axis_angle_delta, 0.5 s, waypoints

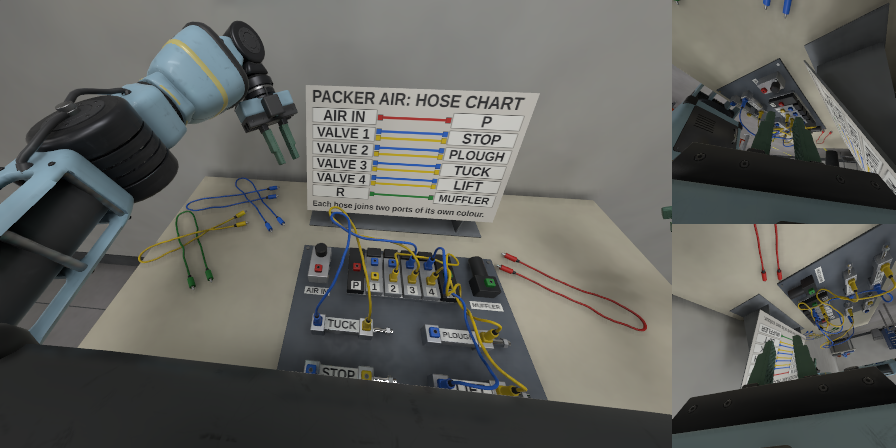R 464 -519 252, 26 70 -67, -94 34 0, 25. L 603 157 235, -42 -41 -81, 73 -68 -3, 25. Base. Head 5 50. Camera 175 8 522, 64 6 -76, 9 -100 0

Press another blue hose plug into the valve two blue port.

right position: 0.0 0.0 0.0
left position: 0.5 -0.2 -0.9; rotation: 0.31 0.27 0.91 11.5
